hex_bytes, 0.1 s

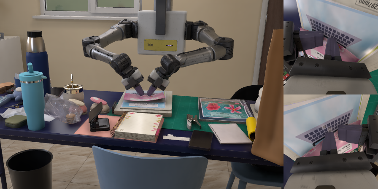R 1 441 1405, 55 83 -3, 83 -55 -5, 0. L 42 441 1404, -55 84 3, 83 55 -5, 0. Camera 1244, 0 31 95, 100 -1 0

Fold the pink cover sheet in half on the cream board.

7FD7EB7F5800800800FFE7FC81D7ED800800800FF7
